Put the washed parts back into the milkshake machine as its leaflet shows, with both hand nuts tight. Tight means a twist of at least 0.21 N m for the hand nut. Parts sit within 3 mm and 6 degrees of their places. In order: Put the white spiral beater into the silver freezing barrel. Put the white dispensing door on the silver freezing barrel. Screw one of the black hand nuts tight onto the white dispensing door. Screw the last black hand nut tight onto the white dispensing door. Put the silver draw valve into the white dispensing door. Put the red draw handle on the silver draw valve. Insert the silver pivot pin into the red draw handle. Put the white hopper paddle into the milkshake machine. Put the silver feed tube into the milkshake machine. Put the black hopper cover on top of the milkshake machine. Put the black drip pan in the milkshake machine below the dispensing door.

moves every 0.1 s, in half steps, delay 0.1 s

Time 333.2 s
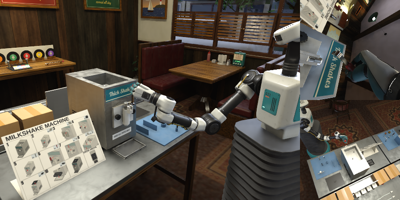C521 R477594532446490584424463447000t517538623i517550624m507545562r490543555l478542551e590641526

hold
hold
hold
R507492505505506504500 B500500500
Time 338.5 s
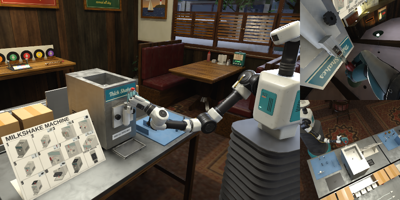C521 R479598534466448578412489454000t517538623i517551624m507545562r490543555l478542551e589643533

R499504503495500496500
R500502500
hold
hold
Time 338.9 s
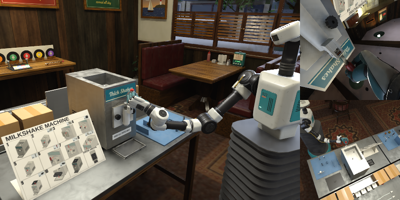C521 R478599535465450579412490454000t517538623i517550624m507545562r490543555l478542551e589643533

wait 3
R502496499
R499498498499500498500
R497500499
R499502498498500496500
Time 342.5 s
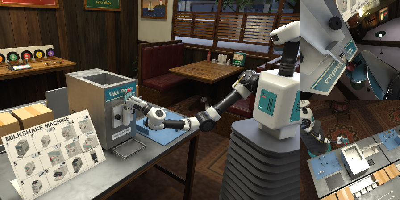C521 R475600537465451580411490455000t517539622i518549624m507546562r490543555l478542551e586641534

hold
Rt502516494i502486493
Ri502487494
hold
hold
hold
R504498500
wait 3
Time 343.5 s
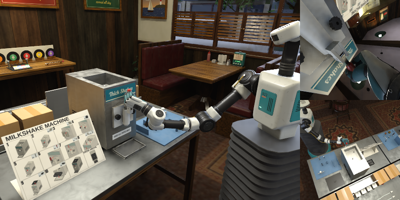C521 R475601538465451580411490455000t517538623i518550624m507546562r490543555l478542551e586641534

Rt502512496i501490496
Rt501504499i500496499
Rt500499500i500501500
Rt500497500i500502500
Rt500496500i500504500
Rt499481501i499523500m500499505r500498504l501498502
Rt499481501i498524500m500499506r500499503l500499503
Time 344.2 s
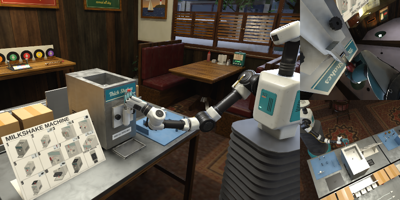C521 R475600538465451580411490455001t517534623i518554625m507545563r490543556l478542551e586641534

Rt499487501i498518501m500500506r500498507l501498506
Rt499496500m499500506r500499504l500499504
Rm499499505
Rm500499504r500500502l500500502
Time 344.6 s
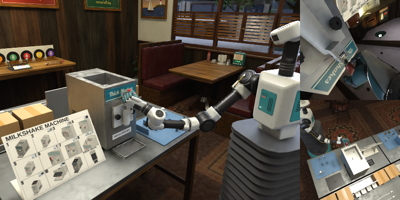C521 R475600538465451580411489455027t516518624i516576626m506544571r490540562l478540557e586641534

hold
R503498496r500500502
R506504486m500500501r500500502l500500501
R511512474r500500502
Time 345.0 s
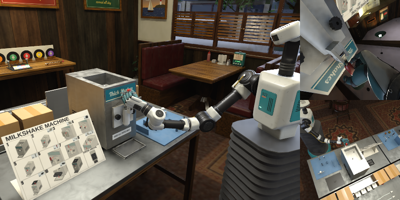C521 R475601537465451580411489455027t515518624i516576626m507544574r490540564l478540558e586641534

R519518463l501500501
R523522458
R523520458
R518516461
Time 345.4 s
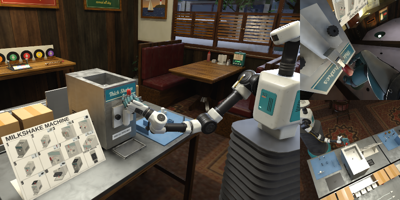C521 R478605531465451580411490455027t515518624i516576626m506544574r490540566l479539559e590643529

R512510476
hold
hold
hold
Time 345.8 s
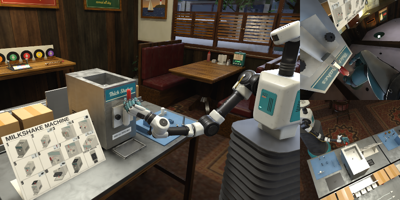C521 R480607527465451580411489455027t515518624i516576626m506544574r490540566l479539559e591644527

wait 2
R504492498
R504480498e498482501
R504464498e498464501
R504446500e498446501
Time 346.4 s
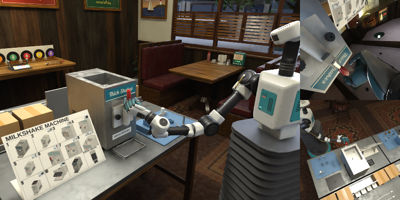C521 R479606527465451580411490455027t515518624i516576626m506544574r490540566l479539559e590641527

R504440500e498442501
R504440498e498442501
R504446498e498444501
R504450498e498446501
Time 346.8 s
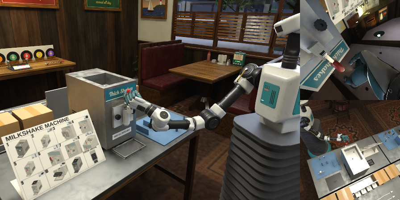C521 R480594527465451580411489455027t515518624i516576626m506544574r490540566l479539559e591630527

R502454499e498446501
R502452499e498446501
R502452499e498448501
R504452498e498450501
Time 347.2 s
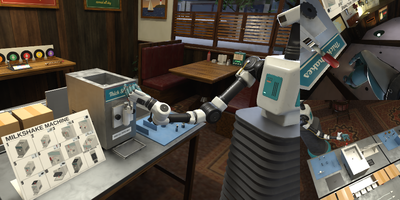C521 R480585527465451580411489455027t515518624i516576626m506544574r490540566l479539559e591620527

R504456498e500452500
R504464498e501454502
R504476498e501466502
hold
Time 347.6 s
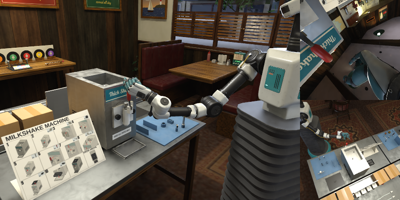C521 R480578527465451580411489455027t515518624i516576626m506544574r490540566l479539559e591611527

hold
hold
hold
hold
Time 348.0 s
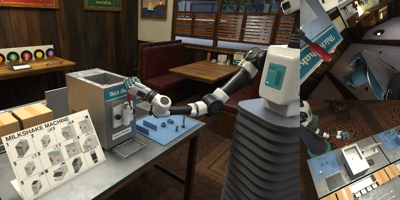C521 R480578527465451580411490455027t515518624i516576626m506544574r490540566l479539559e591611527

R518502513491502500500t499504501i499496500
R537514530481506499500t500507500i500492499m500500499r500500499
R558526546470508498500t500503500i500497499m499500500r499500500
R568528552465510498500r500500501
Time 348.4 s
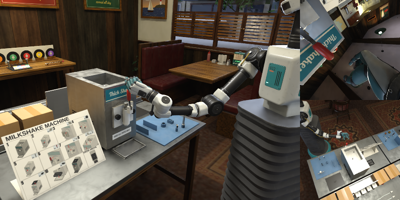C521 R484580531467458584410487458020t515522624i515571625m506543574r490540566l479539559e596615528

R573534556461512498500
R571538557459512499500
R571544557459514499500m501500500
R569548556459514499500r500500499
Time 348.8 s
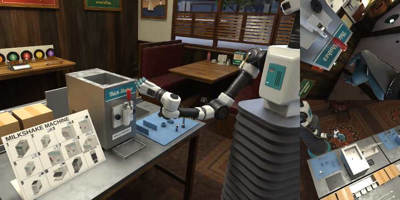C521 R497589543472482594408478469021t515522624i516572625m506544574r490540567l479539559e605622531

R570548556459516499500
R570548556461516498500
R571548553461516498500
R567552548461516498500
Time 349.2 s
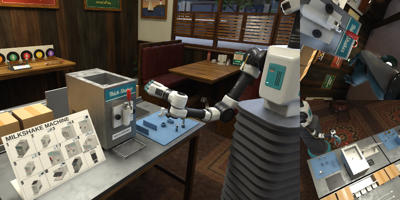C521 R510600554481509598405474484021t515522624i515572625m507544574r490540566l479539559e614626535

R565558545461518498500
R563564541461518498500
R563570541461518498500
R561574542461518498500
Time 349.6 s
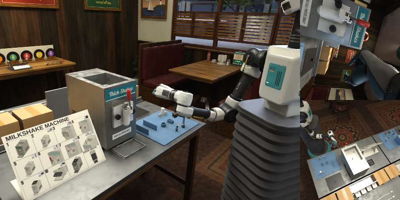C521 R523613563492535593404473501021t515522624i515572625m507544574r490540566l479539559e622628541

R559578539461518496500
R558582533463518495500
R553590528462520493500
R552598529462520493500
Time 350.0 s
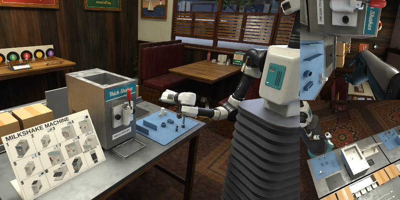C521 R535631571503558582404479519021t515522624i515572625m507544574r490540566l479539559e629630549

R546600532465520494500
R542600537467520493500
R540596537468520492500
R539588536473518492500
